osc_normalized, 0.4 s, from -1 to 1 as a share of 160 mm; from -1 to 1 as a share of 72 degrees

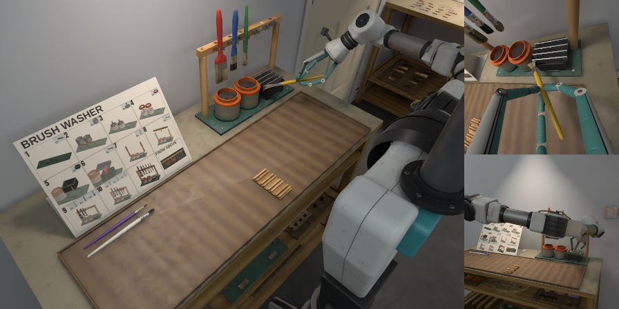R 560 -573 129, 50 38 -78, -34 -75 -57, 9, tips 0 -10 199, 12 6 199, -8 5 199. Base. Camera -30 386 851, 49 -50 -72, -70 -71 2

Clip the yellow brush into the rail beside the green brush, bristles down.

[-0.074, -0.032, 0.099, -0.106, 0.151, -0.030, 1.00, 0.000, 0.000, 0.000, 0.000, 0.000, 0.000, 0.000, 0.000, 0.000, 0.000, 0.000, 0.000]
